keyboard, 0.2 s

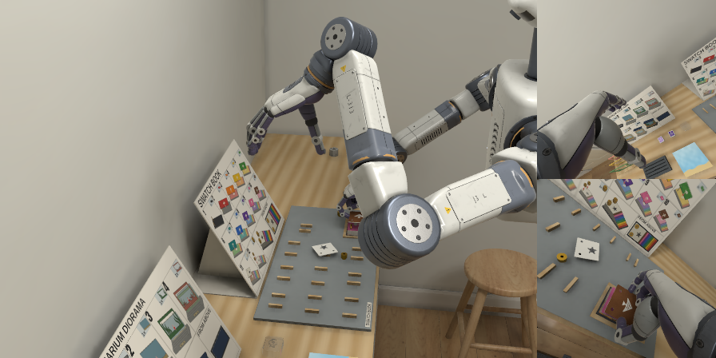R 249 960 1769, 11 99 -5, -97 12 20, 34, tips 15 13 111, 16 79 112, 6 45 63, -10 43 56, -22 42 51. L 26 466 1132, 0 100 0, 98 0 -19, 96, tips 15 12 123, 21 -106 124, 4 -106 125, -13 -107 122, -28 -104 102. Base. Camera 1015, -1 42 91, 100 2 0

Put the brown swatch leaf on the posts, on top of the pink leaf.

R> f3 w1 x16
